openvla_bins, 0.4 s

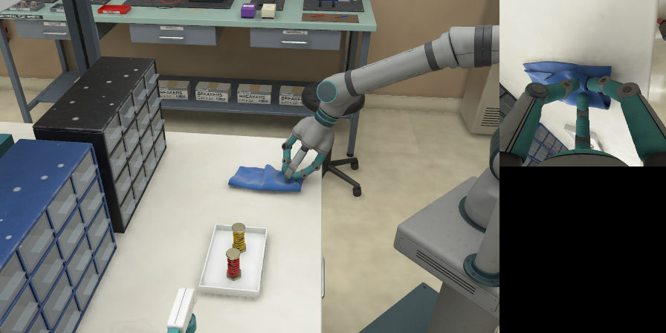R 115 17 1343, -45 76 48, 54 65 -53, 15, tips 0 -16 179, 16 9 179, -15 9 179. Camera 818, -1 -82 -57

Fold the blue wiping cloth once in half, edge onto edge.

130 129 128 128 129 127 0 128 139 121 114 120 118 141 119 118
